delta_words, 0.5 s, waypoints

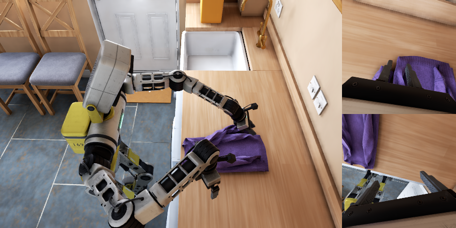R 86 845 384, 5 100 2, 42 0 -91, 110. L 371 1037 744, 64 77 -7, -10 0 -99, 36. Base. Camera 1998, -3 77 64, 100 4 0

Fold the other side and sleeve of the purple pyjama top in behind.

R right 0 L right 17 down 36 near 1 B500500500
